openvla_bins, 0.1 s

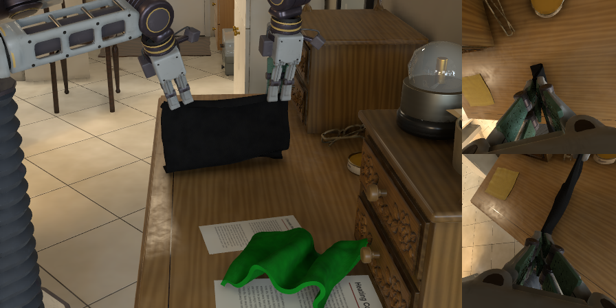R -109 -119 1348, 18 61 77, 36 69 -63, 4. L 103 -135 1401, -6 82 56, 23 56 -79, 4. Camera 627, 0 -91 -41

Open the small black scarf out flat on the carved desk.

131 142 123 123 128 128 2 131 142 123 128 128 128 6
